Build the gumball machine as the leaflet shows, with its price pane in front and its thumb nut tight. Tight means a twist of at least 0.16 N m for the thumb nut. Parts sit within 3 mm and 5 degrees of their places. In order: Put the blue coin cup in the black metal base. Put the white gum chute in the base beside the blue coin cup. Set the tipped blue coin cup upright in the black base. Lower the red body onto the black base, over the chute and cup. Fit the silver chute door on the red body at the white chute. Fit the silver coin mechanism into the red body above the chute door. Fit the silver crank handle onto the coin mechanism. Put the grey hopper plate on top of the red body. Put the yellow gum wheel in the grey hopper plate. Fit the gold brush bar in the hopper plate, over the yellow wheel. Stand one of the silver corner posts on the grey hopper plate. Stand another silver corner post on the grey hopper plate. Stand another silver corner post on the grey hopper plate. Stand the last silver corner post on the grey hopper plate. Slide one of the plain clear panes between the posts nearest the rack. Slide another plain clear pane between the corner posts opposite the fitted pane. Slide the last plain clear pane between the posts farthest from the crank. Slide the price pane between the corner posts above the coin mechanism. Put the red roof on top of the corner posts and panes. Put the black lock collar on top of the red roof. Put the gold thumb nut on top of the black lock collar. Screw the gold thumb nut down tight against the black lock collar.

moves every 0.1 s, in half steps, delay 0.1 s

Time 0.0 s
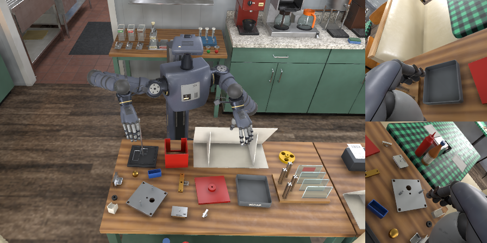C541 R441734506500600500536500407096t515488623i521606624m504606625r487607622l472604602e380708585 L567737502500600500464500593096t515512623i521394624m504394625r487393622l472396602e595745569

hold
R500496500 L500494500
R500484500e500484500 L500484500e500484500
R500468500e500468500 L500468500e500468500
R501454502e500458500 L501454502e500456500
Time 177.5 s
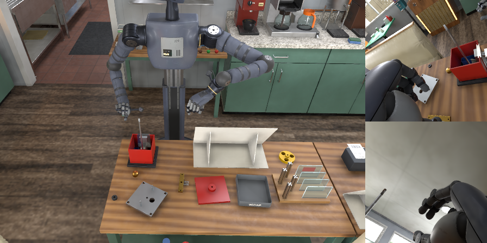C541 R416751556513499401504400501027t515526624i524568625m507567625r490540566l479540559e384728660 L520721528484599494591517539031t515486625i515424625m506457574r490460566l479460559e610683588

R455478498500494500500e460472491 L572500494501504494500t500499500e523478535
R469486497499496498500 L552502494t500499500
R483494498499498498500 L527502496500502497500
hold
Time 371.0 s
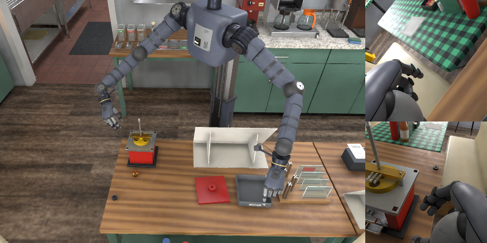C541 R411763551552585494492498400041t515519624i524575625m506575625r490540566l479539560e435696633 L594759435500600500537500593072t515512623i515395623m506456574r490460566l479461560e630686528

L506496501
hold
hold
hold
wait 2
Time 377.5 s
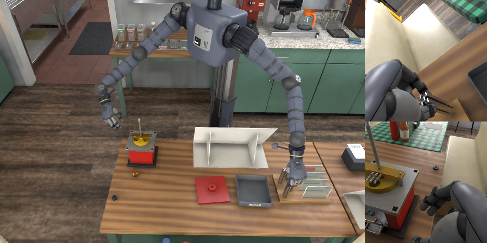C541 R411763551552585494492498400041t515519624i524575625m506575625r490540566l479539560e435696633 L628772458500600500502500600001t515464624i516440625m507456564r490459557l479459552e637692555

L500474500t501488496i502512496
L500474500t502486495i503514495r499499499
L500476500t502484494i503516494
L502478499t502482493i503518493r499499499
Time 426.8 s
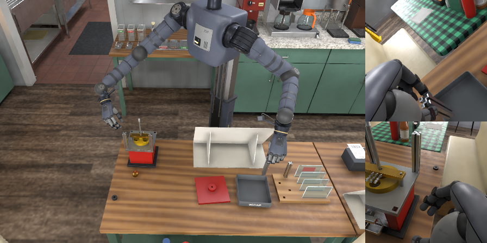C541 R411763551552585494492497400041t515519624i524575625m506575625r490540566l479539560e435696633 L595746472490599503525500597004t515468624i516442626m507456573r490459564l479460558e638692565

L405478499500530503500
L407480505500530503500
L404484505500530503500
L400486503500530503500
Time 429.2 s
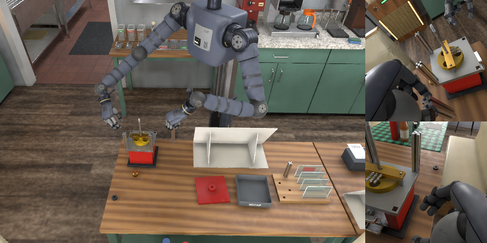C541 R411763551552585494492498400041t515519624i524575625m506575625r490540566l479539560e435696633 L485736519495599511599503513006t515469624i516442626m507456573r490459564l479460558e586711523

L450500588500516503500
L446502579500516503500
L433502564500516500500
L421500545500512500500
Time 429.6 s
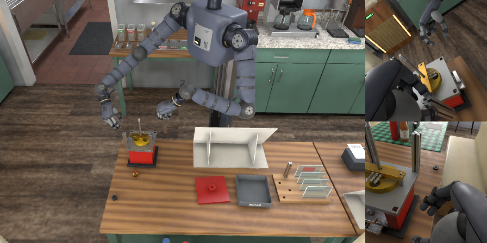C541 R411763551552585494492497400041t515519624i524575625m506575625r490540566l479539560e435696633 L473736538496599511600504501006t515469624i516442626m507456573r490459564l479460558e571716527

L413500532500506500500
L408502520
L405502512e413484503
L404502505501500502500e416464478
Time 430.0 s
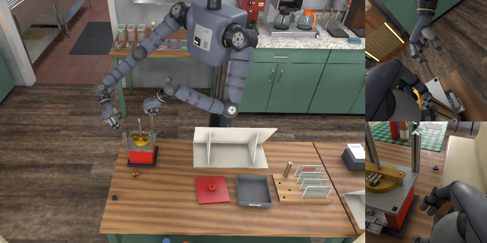C541 R411763551552585494492498400041t515519624i524575625m506575625r490540566l479539560e435696633 L453737544497599511600503496006t515469624i516442626m507456573r490459564l479460558e551714529

L403502498e419456475
L408504491
L428512491
L454516493
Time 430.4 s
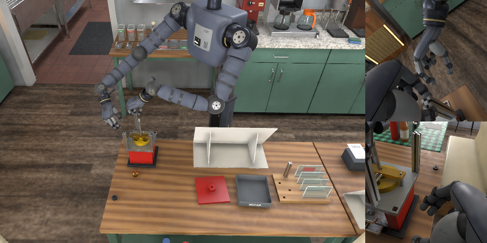C541 R411763551552585494492498400041t515519624i524575625m506575625r490540566l479539560e435696633 L432738544497599512600503496006t515469624i516442626m507456573r490459564l479460558e534706528

L479510496
hold
L502500496
L500500497498500501500
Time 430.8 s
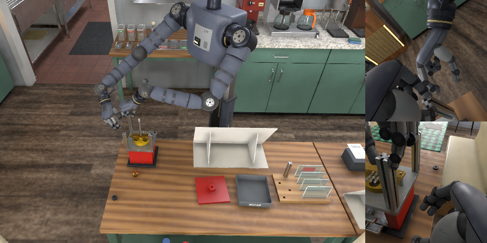C541 R411763551552585494492497400041t515519624i524575625m506575625r490540566l479539560e435696633 L428740543497599512600504496006t515469624i516442626m507456573r490459564l479460558e532705529

L500500500
hold
hold
L501500502500496500500
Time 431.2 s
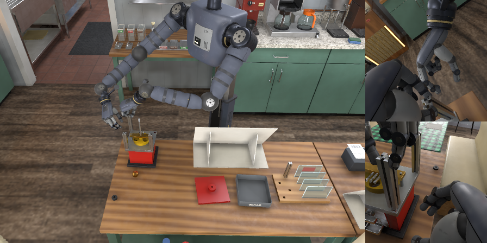C541 R411763551552585494492498400041t515519624i524575625m506575625r490540566l479539560e435696633 L428740543496599511600504496006t515469624i516442626m507456573r490459564l479460558e532705529

L500502503498492501500
L498504504497494500500
L498504504497496500500
L500506503497498500500
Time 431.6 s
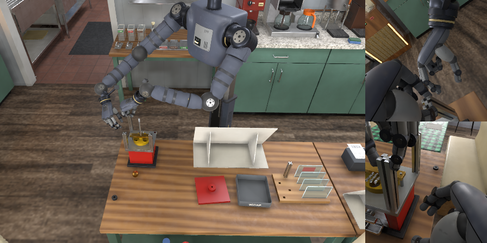C541 R411763551552585494492498400041t515519624i524575625m506575625r490540566l479539560e435696633 L428740544496599509600504500006t515469624i516442626m507456573r490459564l479460558e532706530

L503508503
hold
Lt501498500
hold
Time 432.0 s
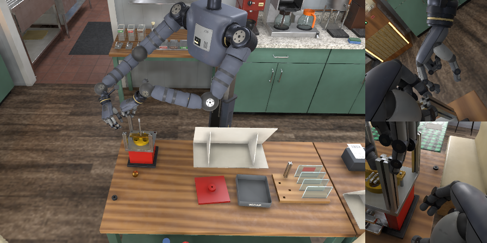C541 R411763551552585494492497400041t515519624i524575625m506575625r490540566l479539560e435696633 L428741544496600508600504500006t515469624i516441626m507456573r490459564l479460558e532706531

hold
Lt501494498i501505498
Lt501489497i501509497m500500497r500500497l500500498
hold
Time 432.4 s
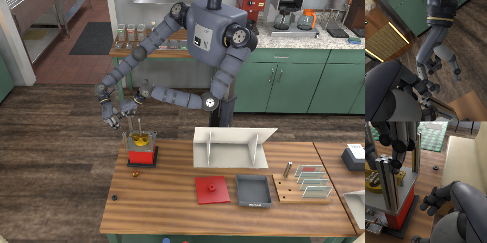C541 R411763551552585494492497400041t515519624i524575625m506575625r490540566l479539560e435696633 L428741544496600508600504500005t515469624i516442626m507456573r490459564l479460558e532706531

Li501509497m500500497l501500498
L500500500m500500497r500500497l501499498
Li502510497m500500497l501499498
hold
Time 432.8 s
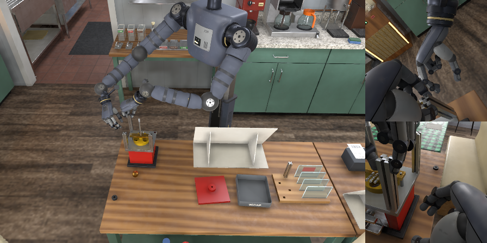C541 R411763551552585494492498400041t515519624i524575625m506575625r490540566l479539560e435696633 L428741544496600508600504500004t515468624i516442626m507456568r490459560l479460555e532706531

Lm500500497r500499497l500500498
L500498500
L501498502496502501500
L503498503491504502500m500500497r500499498l500499498
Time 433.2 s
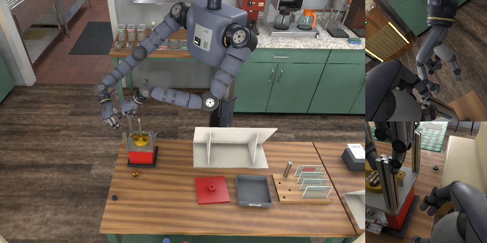C541 R411763551552585494492498400041t515519624i524575625m506575625r490540566l479539560e435696633 L428741544496600507600504500004t515468624i516442626m507456566r490458558l479459553e532706531

L501498502491504502500
hold
L500500500497502500500
hold
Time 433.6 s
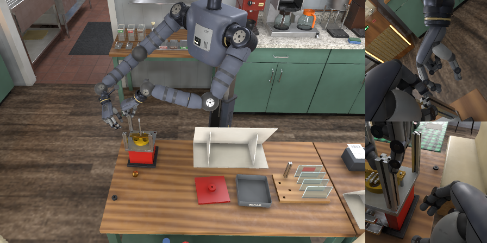C541 R411763551552585494492497400041t515519624i524575625m506575625r490540566l479539560e435696633 L428741544495600503600505497004t515468624i516442626m507456563r490458556l479458551e533706530

L500500500500500500500
hold
hold
L503500500500498500500
L503500500498496501500
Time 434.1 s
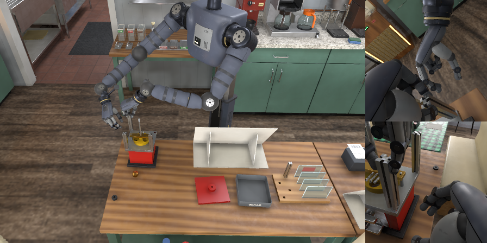C541 R411763551552585494492498400041t515519624i524575625m506575625r490540566l479539560e435696633 L428741544495600503600505497004t515468624i516442626m507456563r490458556l479458551e533706530

L501498502
L500498503500498500500
L498500501
L499502498
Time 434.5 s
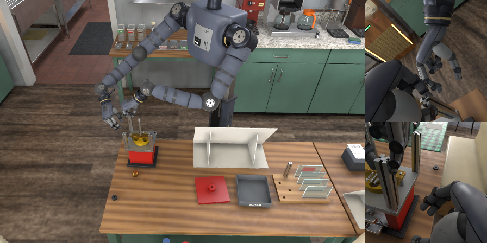C541 R411763551552585494492498400041t515519624i524575625m506575625r490540566l479539560e435696633 L428741544495600502600505500004t515468624i516442626m507456563r490458556l479458551e533707531

hold
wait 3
L500502500
L502504499
hold
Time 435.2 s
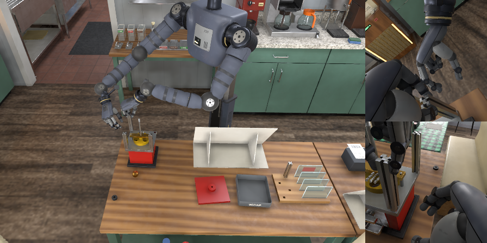C541 R411763551552585494492497400041t515519624i524575625m506575625r490540566l479539560e435696633 L428742544495600502600506500004t515468624i516442626m507456563r490458556l479458551e533707531

Lt501489497i501511496m500499499r500499499
Lt502487496i502513495
Lt502485495i502515494
L500502500t502481494i503518493
Lt502480493i503519492
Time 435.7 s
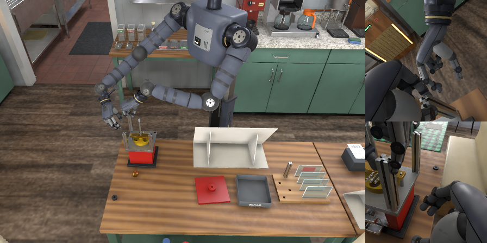C541 R411763551552585494492497400041t515519624i524575625m506575625r490540566l479539560e435696633 L428742544495600502600505500004t515468624i516443625m507455562r490457556l479458551e533707531

L499500498
hold
L499500496t502483495i503516494
Lt502489497i502511496
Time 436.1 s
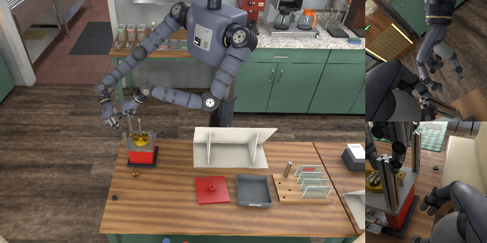C541 R411763551552585494492497400041t515519624i524575625m506575625r490540566l479539560e435696633 L428742544495600502600505500004t515468624i516443625m507455562r490457556l479458551e533707531

L502500496t502491498i502509497
L503504497i501509497
L502504499
L500504500t501489497i501510497
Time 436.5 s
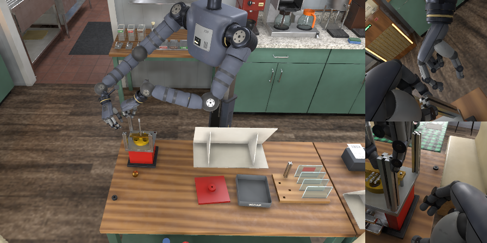C541 R411763551552585494492497400041t515519624i524575625m506575625r490540566l479539560e435696633 L428742543494600502600506500005t516468624i516442625m507455562r490457556l479458551e533707530

Lt501487496i502512496
Lt501485495i502514495
Lt502484495i503516494
L500502500t502481494i503519492
L500500500t502481493i504520491
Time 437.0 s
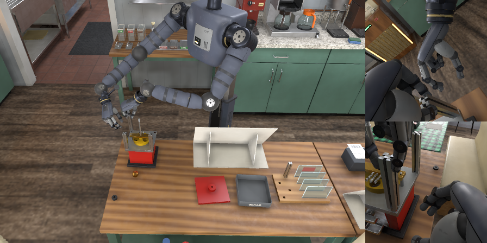C541 R411763551552585494492497400041t515519624i524575625m506575625r490540566l479539560e435696633 L428742543494600502600506500004t515467624i516442626m507455562r490457556l479458551e533707530

L500498500497500500500
L498498501t502483494i503517493
Lt502489497i498510496
Lt504491498i497508497
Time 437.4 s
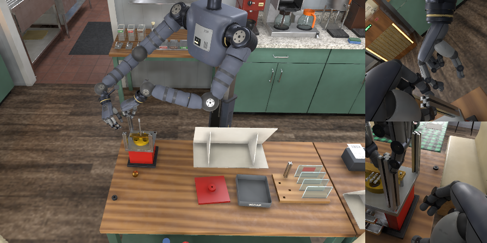C541 R411763551552585494492498400041t515519624i524575625m506575625r490540566l479539560e435696633 L428742543495600501600505500004t513468624i518443625m507455562r490457556l479458551e533707531

hold
hold
hold
hold
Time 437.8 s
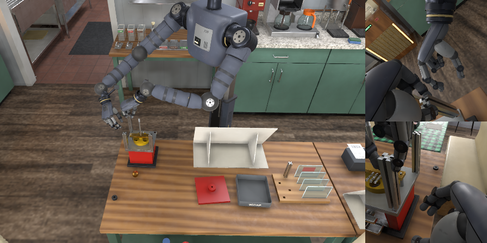C541 R411763551552585494492498400041t515519624i524575625m506575625r490540566l479539560e435696633 L428742543495600501600505500005t516468624i516442625m507455562r490457556l479458551e533706531

hold
L500498500
hold
hold
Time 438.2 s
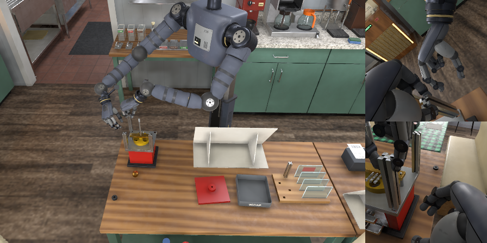C541 R411763551552585494492498400041t515519624i524575625m506575625r490540566l479539560e435696633 L428741543495600501600505500005t516468624i516442625m507455562r490457556l479458551e533706530

hold
L503498500500504500500
L504498502500506500500
L504500502498506501500
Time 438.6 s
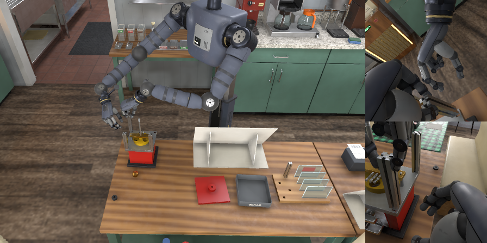C541 R411763551552585494492498400041t515519624i524575625m506575625r490540566l479539560e435696633 L428741543495600501600505497005t516468624i516442625m507455562r490457556l479458551e533706530

L506502501500506500500t500490497
L504504499
hold
L503502500
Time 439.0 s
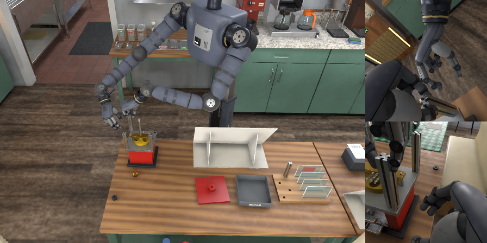C541 R411763551552585494492498400041t515519624i524575625m506575625r490540566l479539560e435696633 L429742543495600501600505494005t516468624i516442625m507455562r490457556l479458551e533706529

L503504500
hold
Li502510497
Lt501488496i502512496
Lt501486496i503514495
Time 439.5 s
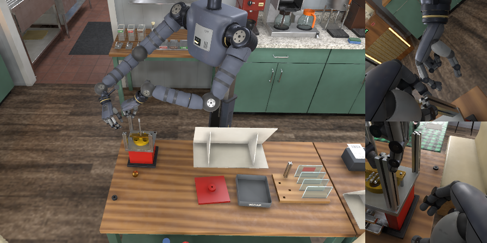C541 R411763551552585494492497400041t515519624i524575625m506575625r490540566l479539560e435696633 L429742543494600501600506495005t515468624i516442625m507455562r490457556l479458551e534706529

Lt501483494i503517493
L500500500t501481493i503519492
Lt502480493i503520492
L500498500497500500500t502483495i502517494
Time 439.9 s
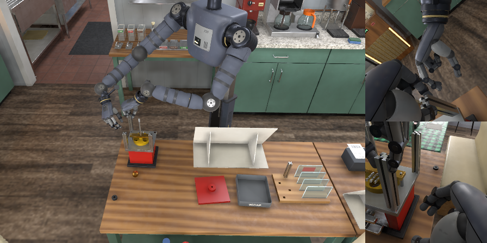C541 R411763551552585494492497400041t515519624i524575625m506575625r490540566l479539560e435696633 L429742543495600501600505495004t515467624i516442625m507455562r490457556l479458551e534706529

L497496500t502489497i501511496
Lt503491498i497509497
Lt504491498
Li501509497
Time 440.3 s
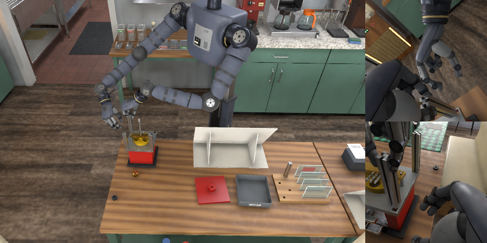C541 R411763551552585494492497400041t515519624i524575625m506575625r490540566l479539560e435696633 L429741543495600500600505494005t514468624i516442626m507455562r490457556l479458551e533706529

Lt502490497
L501500502
hold
L502502499
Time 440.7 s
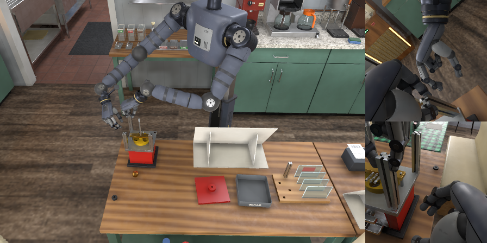C541 R411763551552585494492498400041t515519624i524575625m506575625r490540566l479539560e435696633 L429741543495600500600505495005t516468624i516442626m507455562r490457556l479458551e533706530

L503500497
L503502497
hold
hold
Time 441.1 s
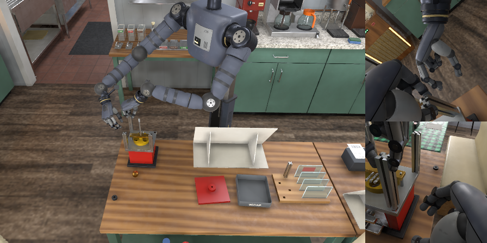C541 R411763551552585494492498400041t515519624i524575625m506575625r490540566l479539560e435696633 L429742543495600500600505494005t516468624i516442626m507455562r490457556l479458551e534706529

hold
L500502500
L500504500497500500500
L500504503496500498500
L498504507496500498500
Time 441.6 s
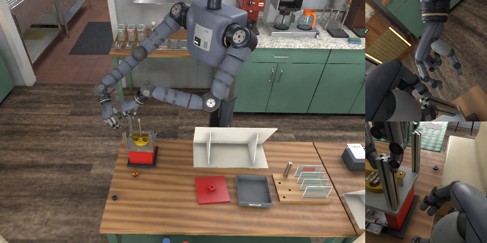C541 R411763551552585494492498400041t515519624i524575625m506575625r490540566l479539560e435696633 L429743543495600499600505494005t516468624i516442626m507455562r490457556l479458551e533706530

L496506508495500497500
L496508508495500497500t500491497
L495510507
L497510503
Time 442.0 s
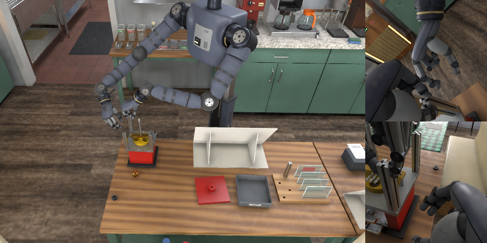C541 R411763551552585494492498400041t515519624i524575625m506575625r490540566l479539560e435696633 L428744544497600495600503494005t516468624i516442626m507455562r490457556l479458551e531706531

L500506500
Lt501489497i502510496
Lt501487497i502512496
Lt501485496i503514495
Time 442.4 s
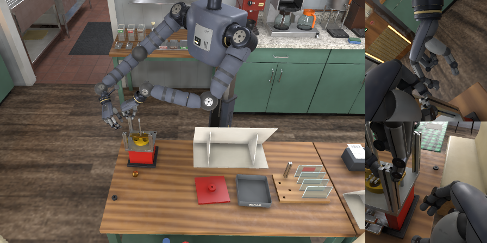C541 R411763551552585494492497400041t515519624i524575625m506575625r490540566l479539560e435696633 L428745544497600495600503494005t515468624i516442625m507455562r490457556l479458551e531706531

Lt501488497i502511497
L502504499t500496499i500504499
Lt500501500i499500500
Lt500503500i499498499
